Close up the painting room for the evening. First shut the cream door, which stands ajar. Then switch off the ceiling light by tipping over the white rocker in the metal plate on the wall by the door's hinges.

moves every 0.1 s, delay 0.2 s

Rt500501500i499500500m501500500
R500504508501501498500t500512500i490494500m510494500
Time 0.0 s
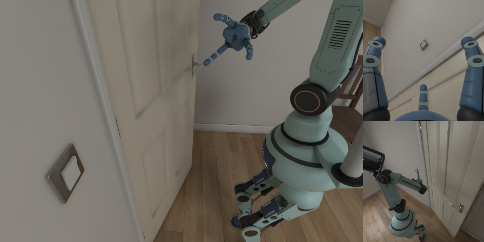C536 R527540407446507416417482552142t500418647i571541647m429541647e605488402

R501509521504503496500
R502513534506506494500t500511499i491495499m509495499
R503516543509509492500t500507499i491495499m509495499
R504516544511511491500t500506500i490495500m510495500
R505515543511513490500t500505500i490494500m510494500
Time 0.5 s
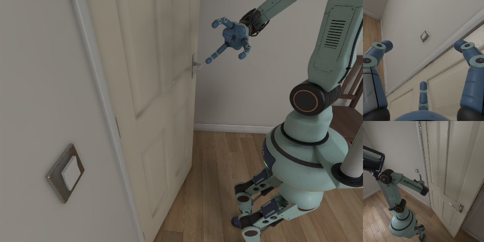C536 R528546420440519422420484557119t500432646i558534647m442534647e601488405

R506514541511514491500t500506500i489494500m511494500
R506514541511514492500t500507500i490494500m510494500
R506514542511515493500t500508500i490494500m510494500
R506515543510516493500t500508500i496497500m504497500
R507515543509516494500t500508500i496498500m504498500
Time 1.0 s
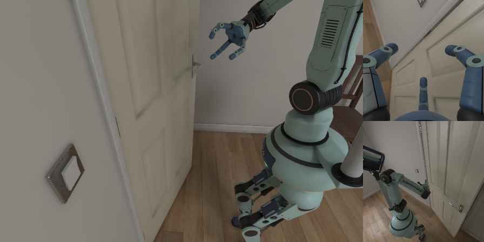C536 R530554444428542445434482573089t500442647i543525647m457525647e600488406

R506516546509517495500t500509500i498499500m502499500
R506517548509518496500t500500501i495497499m505497499
R506518549508518497500t500510499i483490497m517490497
R506518550508518498500t500505499i495497499m505497499
R505519551507519498500t500514498i489494498m511494498
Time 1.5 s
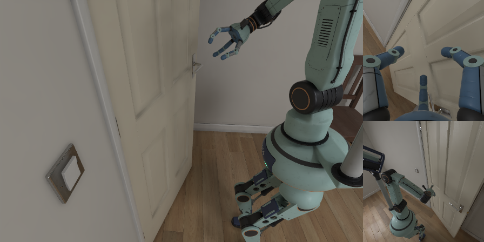C536 R533564470420554476456474586072t500451647i536521646m464521646e599489411

R504520550507519498500t500499501i509505502m491505502
R503522549507519499500t500497501
R501523548506518499500t500494501
R499525549505519499500
R495526545505518499500
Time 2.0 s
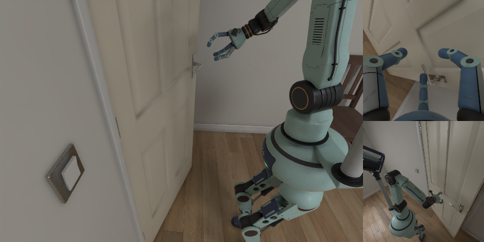C536 R534575498418557509485464592071t500456647i538521647m462522647e596490422

R490527537504515498500
R489523526502512498500
R490517515501508499500
R493510506501504499500
R497504502
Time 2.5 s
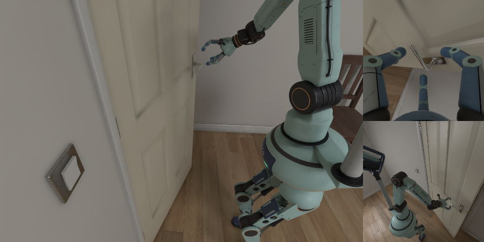C536 R529587516424557531506460591074t500455647i539522647m461522647e591494434

hold
hold
R499502500
R497512501
R494523503
R491530507
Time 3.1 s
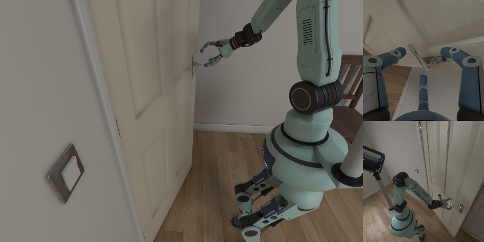C536 R528589517425558532507459591074t500455647i539522647m461522647e590495436

R487533510
R483533511
R480530512
R481526510
R483523508
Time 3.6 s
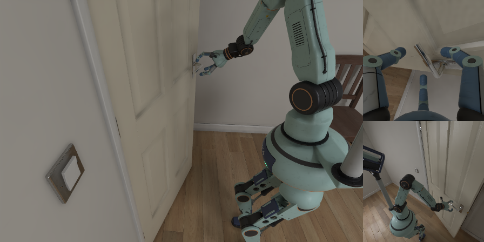C536 R521606521425558532507459591074t500455647i539522647m461522647e582503450

R486522506
R491522504
R498522501501501500500
R504521500502501499500
R504521504507500497500
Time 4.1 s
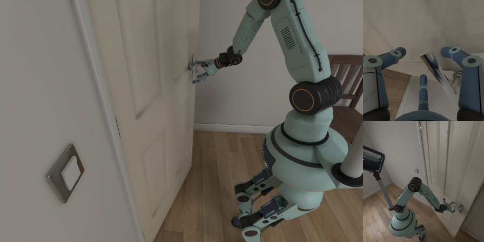C536 R514617525425558532507459591074t500455647i539522647m461522647e577510458

R499521511512498495500
R489522520515497494500
R480521528515495494500
R470517530511494495500i502503501
R463512529507493496500i503504501
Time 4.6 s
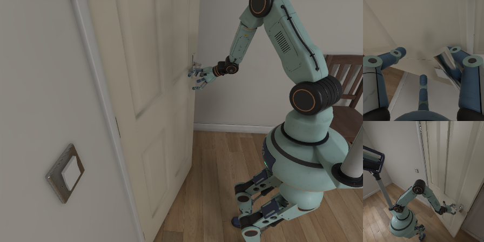C536 R512629531427555540501442582072t500455647i536520646m461522647e570521466

R459506525504493498500i503505501
R458503521502493499500
R458501517501492500500i501504501
R457500516500492501500
R458501514499493501500
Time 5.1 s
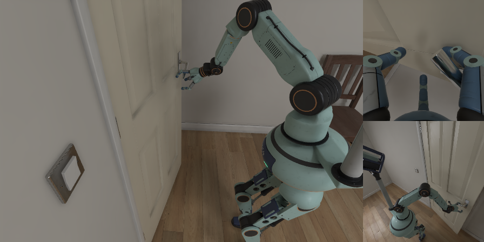C536 R491633543425555537488434574075t500455647i540523646m461522647e562533471

R461501512499494501500
R468500509500495501500i500502501
R474500507500495501500
R480500506499496501500i498500501
R483500505499497501500i497499500
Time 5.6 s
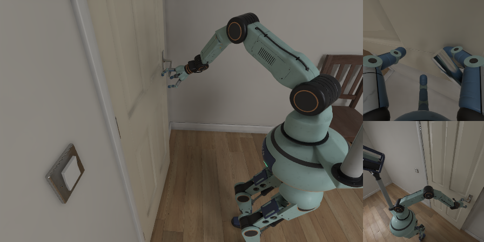C536 R471633548421555527479434572077t500455647i542525647m461522647e556545474

R486500504500497501500i496499500
R488501504
R488501503499498501500i496499500
R488500502
R490498500497498500500i496499500
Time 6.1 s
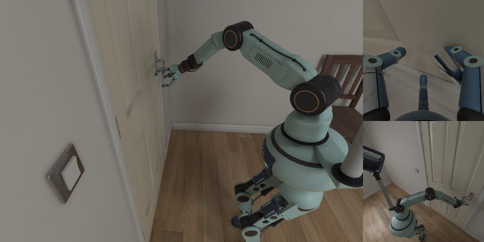C536 R462633549419554523475433570076t500455647i541524647m461522647e554552476

R492494496494499500500i498499500
R494488490488500501500
R495482485484500501500i505502501
R496479486484499501500i508503501
R497479488485499501500i510504502
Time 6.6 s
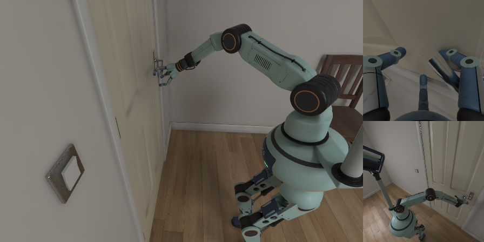C536 R459630546418556515475442577069t500455647i531520645m461522647e554551475

R498485492489500500500i513505502
R498490495492500500500i514506502
Ri515507502
R497497499i517508502
R497498499i518509501
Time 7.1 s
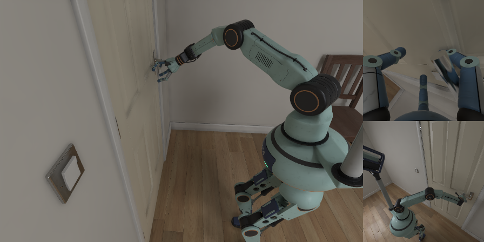C536 R458622541418557503475459587069t500455647i532519646m461522647e555549475

Ri519510501
R497496499i520510501
R500487498500501499500i521511501
R504478497500502499500i522511501
R513472497i520511500
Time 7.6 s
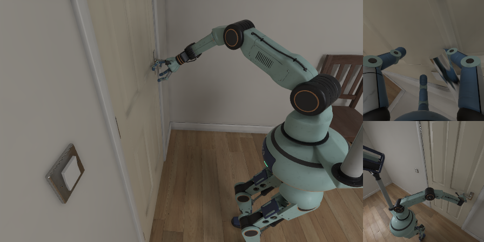C536 R459620541418557504475459588071t500455647i536520646m461522647e556547475

R522470497i517509500
R530471495i507504500
R534473490499500499500i490495500
R528476475498499499500i485493500
R520478459496498499500i486493500
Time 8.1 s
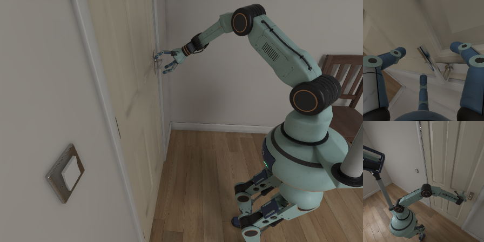C536 R472606539418557505476459588085t500455647i553530647m461522647e563530470

R512481449496497498500
R507484446496497498500
R504486445497497499500
R503487444497497499500
R502487444497497499500
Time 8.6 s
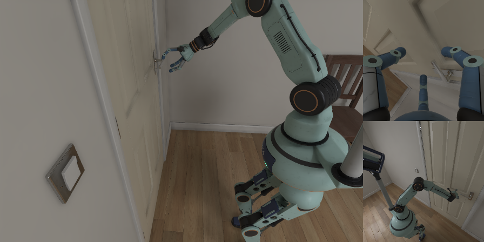C536 R479596513419558499473464589075t500455647i540523647m461522647e569512454

R501488444497497499500
R500488444497497499500
R499489443497497499500
R498489444498497499500
R498490445498497499500
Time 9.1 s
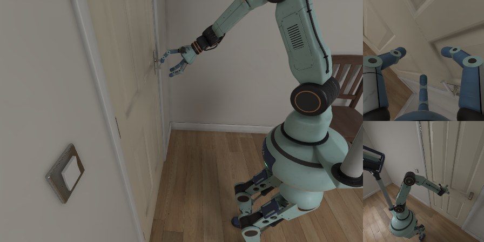C536 R480590483420559493469468589074t500455647i540523647m461522647e575500435

R498490446498497499500
R498491446499497499500
R498491445499497499500
R498491445498497499500
R497491444498497499500
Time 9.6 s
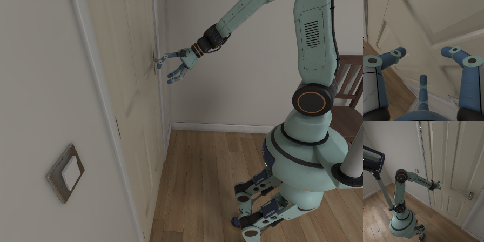C536 R479585453421560488464470588074t500455647i540523647m461522647e583493420

R497491445499497499500
R497491445499497500500
R497491445499497500500
R497492445499496499500
R497492445499496499500
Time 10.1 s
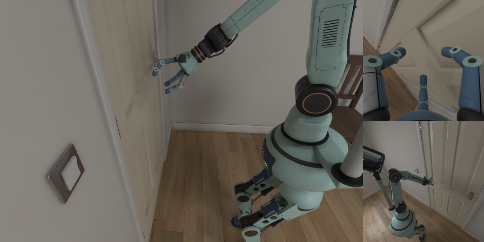C536 R479581426422561484460472587074t500455647i540523647m461522647e591490412

R497492445499497500500
R497493445499497500500
R497493445499497500500
R496493445499497500500
R496493446500497500500
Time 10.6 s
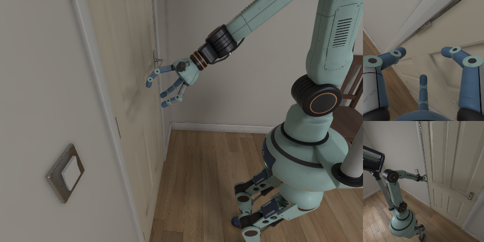C536 R478576393424561479455473585074t500455647i540523647m461522647e597489408

R496493446500497500500
R496493445499497500500
R496494445499497500500
R496494445500498501500
R496494444500499502500
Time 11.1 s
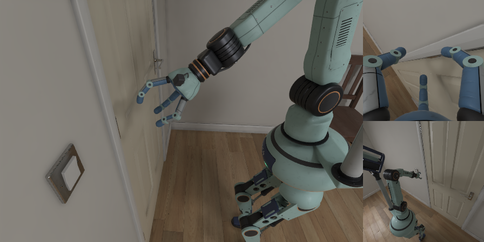C536 R476572363425561476452473583074t500455647i540523647m461522647e592490406

R495494445500499502500
R495494446500499502500
R494495446500499503500
R493496447500499504500
R493497454500500503500
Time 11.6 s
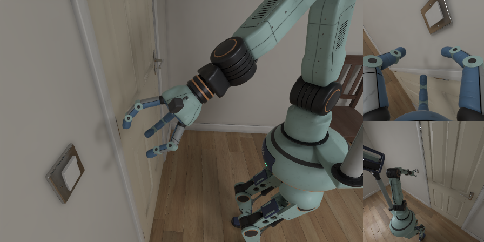C536 R474569333423559476452471583074t500455647i540523647m461522647e583493396

R494498464499500503500
R496499477499500502500
R498499488
R500500495
hold
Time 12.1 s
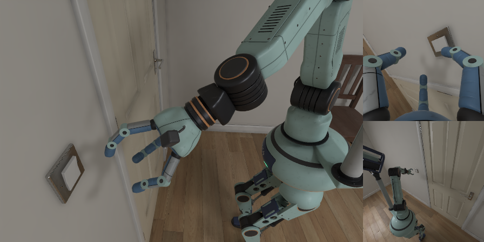C536 R472568316421556476453470583074t500455647i540523647m461522647e577497387

hold
hold
R490508501
R480517502
R472522503
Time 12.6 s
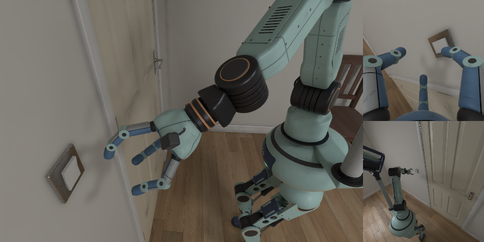C536 R471570316421556476453470583074t500455647i540523647m461522647e576498386

R469522503
R471516503
R474510503
R479505502
R485503501
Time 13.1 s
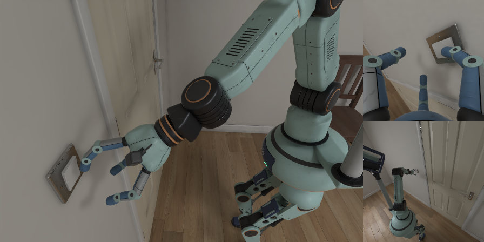C536 R457579317421556476453470583074t500455647i540523647m461522647e566504382

R489501501
R490499501
hold
R496502500i503503501
Ri505505501
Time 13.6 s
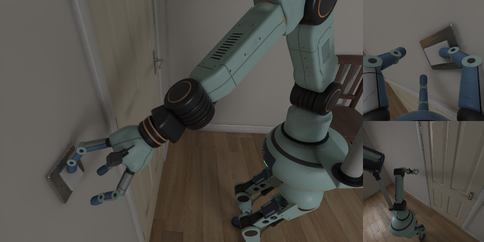C536 R450579317420555476453469583071t500455647i536519646m461522647e561507380

Ri506506502
R499502500i507506502
R509501499i508507502
R520499498i509507502
R533494497i504503500
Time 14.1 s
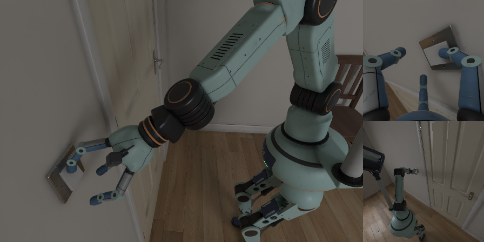C536 R451579317420555476453469583074t500455647i539523647m461522647e562507380

R541489497i499499499
R542485497i497497499
R538483497
R532484497i498498500
R526486498
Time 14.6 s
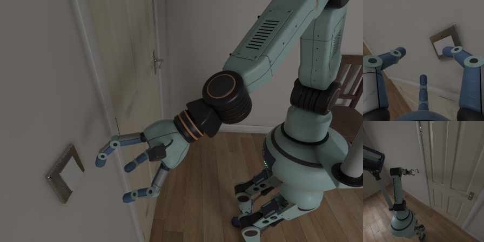C536 R471573316420555475453470583076t500455647i541524647m461522647e575498385

R517490499
R510494499
R504498499
hold
R500500500
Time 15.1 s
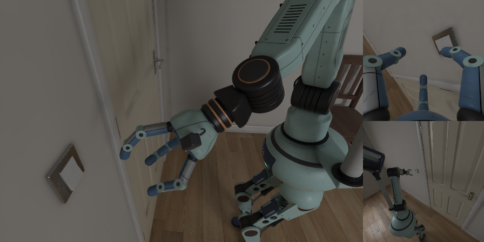C536 R479568315421556476453470583075t500455647i540523647m461522647e581495389

hold
hold
hold
hold
hold
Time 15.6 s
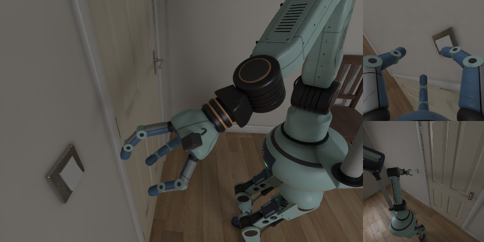C536 R479568315421556476453470583075t500455647i540523647m461522647e581495389

hold
hold
hold
hold
hold
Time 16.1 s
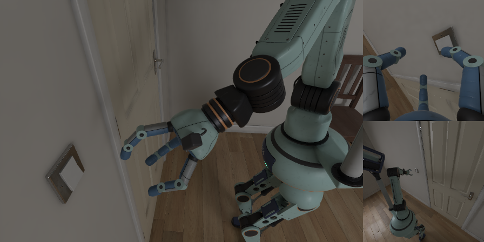C536 R479568315421556476453470583075t500455647i540523647m461522647e581495389

done
